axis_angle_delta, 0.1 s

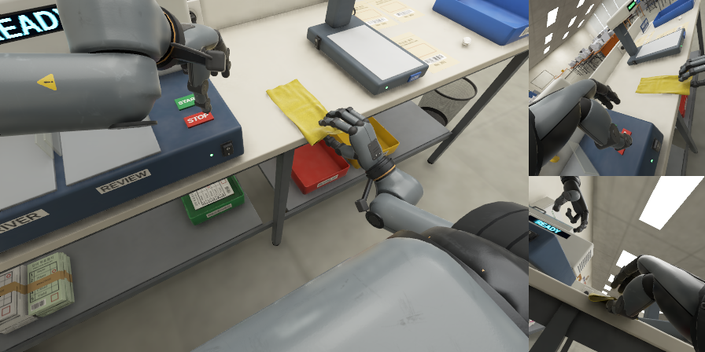R 432 -370 822, 93 26 -26, 27 0 96, 23, tips 17 26 123, 25 65 125, 6 66 125, -14 66 121. L 485 -132 991, 13 -12 -98, -75 64 -17, 64, tips 17 -7 123, 27 -87 125, 6 -87 125, -13 -40 67. Head -28 56. Camera 113 -34 1273, 49 -26 -83, -47 -88 0

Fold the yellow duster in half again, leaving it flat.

right position: 0.0 -0.1 -0.2; gripper: 1.5; thumb: 0.0 0.4 0.0; index: -0.1 -0.6 0.0; middle: 0.0 -0.5 0.0; ring: 0.0 -0.5 0.0
left position: 0.0 0.0 0.0; gripper: 6.4; thumb: 0.0 0.1 0.0; index: 0.0 0.0 0.0; middle: 0.0 0.0 0.0; ring: 0.0 -0.1 0.0
head: 0.1 0.0
